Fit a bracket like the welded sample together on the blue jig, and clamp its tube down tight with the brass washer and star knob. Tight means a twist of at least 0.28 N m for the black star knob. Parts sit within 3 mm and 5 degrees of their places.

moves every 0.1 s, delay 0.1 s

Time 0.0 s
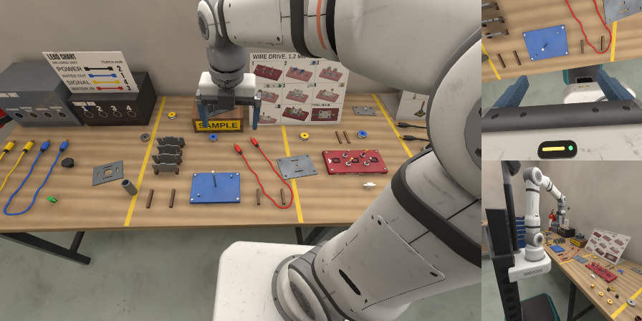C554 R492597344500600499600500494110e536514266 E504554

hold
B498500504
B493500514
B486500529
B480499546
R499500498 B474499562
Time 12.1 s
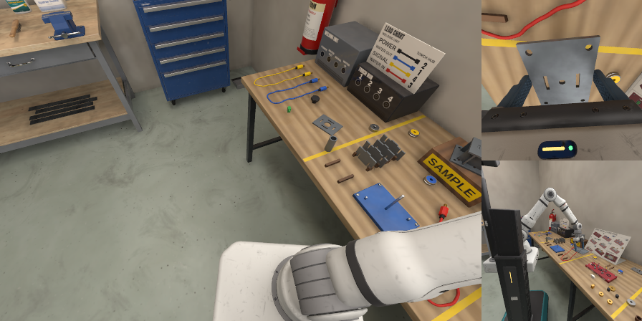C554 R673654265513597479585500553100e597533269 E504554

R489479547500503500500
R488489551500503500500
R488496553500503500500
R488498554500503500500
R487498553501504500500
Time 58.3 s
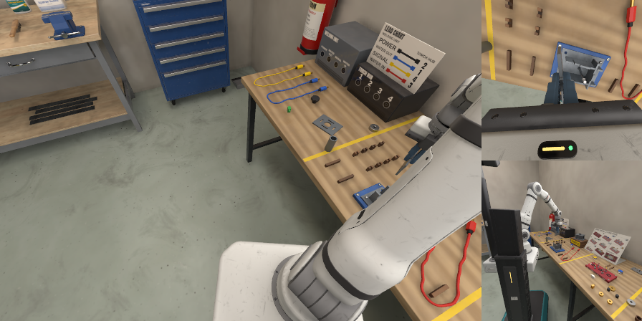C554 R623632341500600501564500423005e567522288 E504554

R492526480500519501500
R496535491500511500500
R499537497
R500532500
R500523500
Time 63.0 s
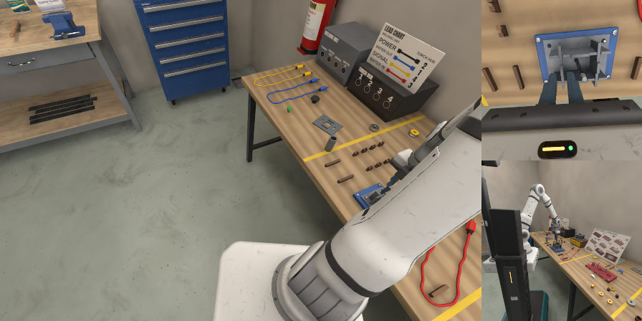C554 R620652332501600500539500408017e572524290 E504554

R494476526500512500540
R491489538500514501540
R489498548500516501540
R489501552500518500540
R488503554500518500540
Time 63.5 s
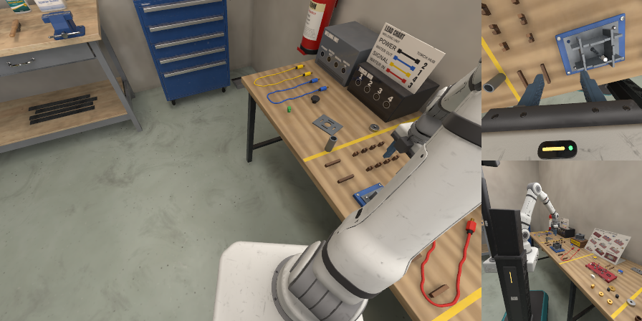C554 R616640347500600500517500401062e567523293 E504554

R488503554501518501533
R488503554501518500500
R488502554501518500500
R487502555501518500500
R488502554501518500500
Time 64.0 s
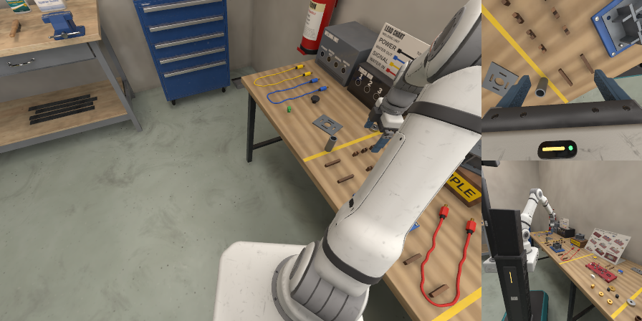C554 R610642376500600499483499401104e569532310 E504554

R488503554501518500500
R488503554501518500500
R488503554501518500500
R488504553501518500500
R488511551501518500500
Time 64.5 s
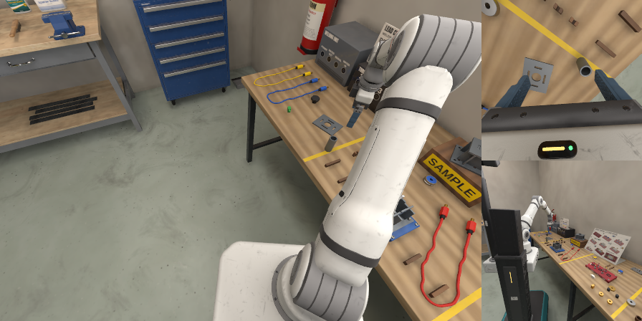C554 R603643405500600499452499412104e569545328 E504554

R489521548501518500500
R492534539501517500500
R494543528501515500500
R497545515
R499542507501503500500
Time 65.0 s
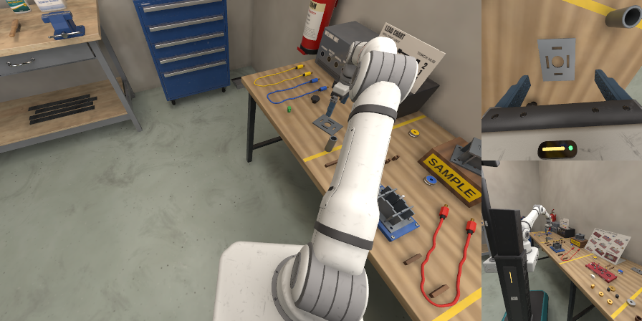C554 R598657427500600499427500432104e569566344 E504554

R500534501
R500525500
R500513500
hold
R501499499
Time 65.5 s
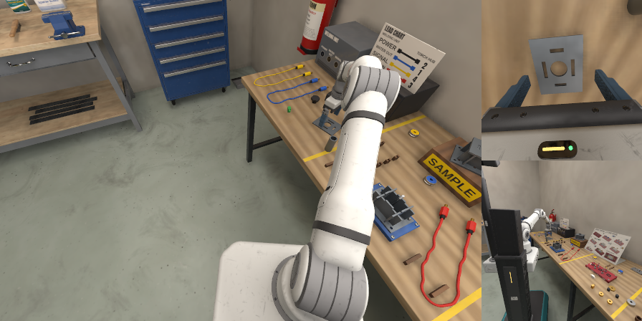C554 R598673429500600500425500434104e570575349 E504554

hold
hold
hold
R502508500
R504516500
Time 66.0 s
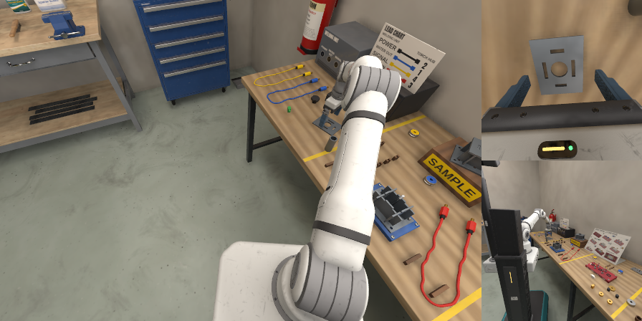C554 R598673429500600500425500434104e570575349 E504554

R504520500
R502516500
R501509500
R501504500
hold
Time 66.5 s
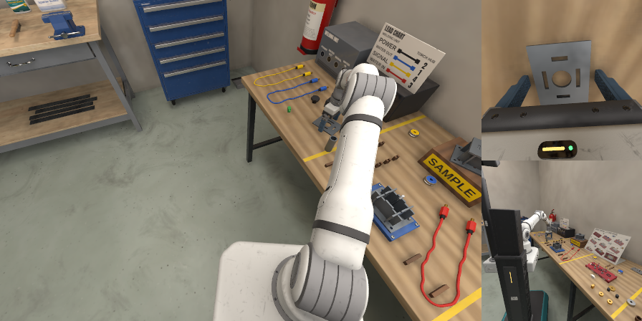C554 R600681429500600500425500434104e571580350 E504554

hold
R500500500500499500460
R500500500500499500460
R500500499500500500460
R500500500500500500460
R500500500500500500460
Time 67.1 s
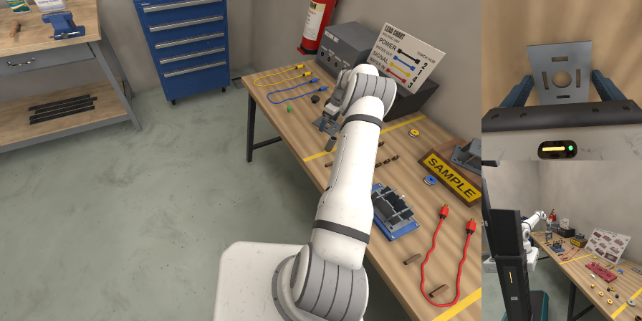C554 R600681429500600500425500434091e571580350 E504554

R500500500500500500490
R500500500500500500490
R500500500500500500490
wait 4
R500487500
R500473500
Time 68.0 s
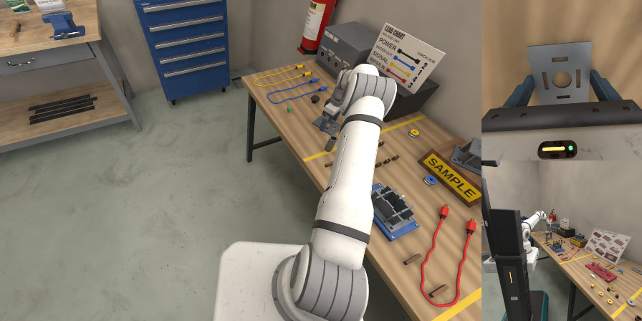C554 R600680428500600500425500434088e571580350 E504554

R500456500
R500448498
R501445493500501500500
R503447486500503500500
R506453474500504500500
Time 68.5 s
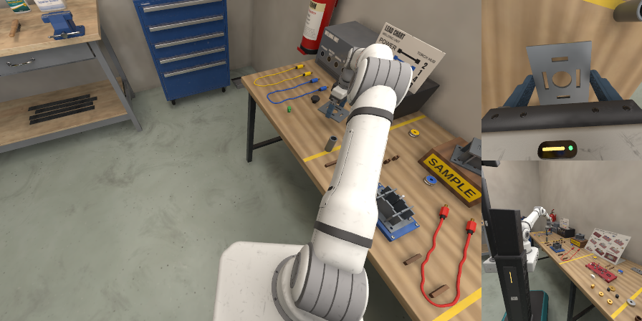C554 R600657427500600500425500434088e570569345 E504554

R508462464500504500500
R510475454500504500500
R511486449500504500500
R512493447500504500500
R512495446499504500500
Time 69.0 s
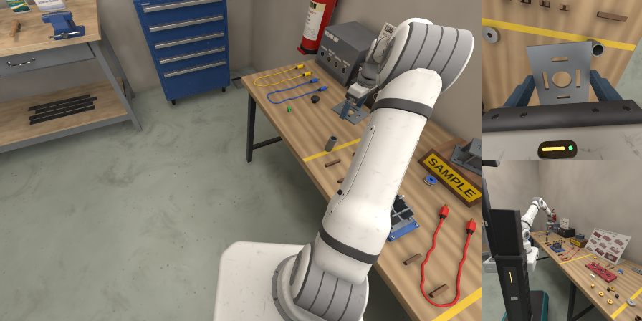C554 R605643405500600501420501440088e569547329 E504554

R512496446499504500500
R512496446499504500500
R512496446500505500500
R512496446500505500500
R512497446499504500500
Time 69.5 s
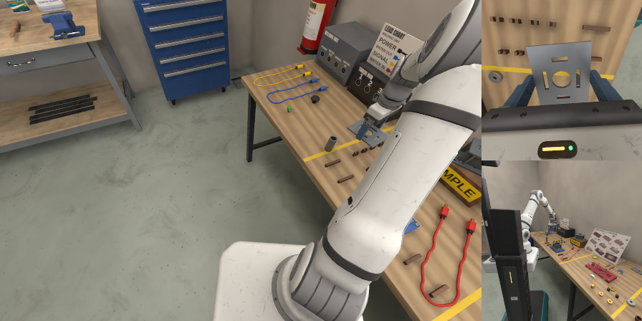C554 R611641377500600501415501447088e569533312 E504554

R512497447499504500500
R512496447499504500500
R512496446500504500500
R512496446500504500500
R512497447499504500500
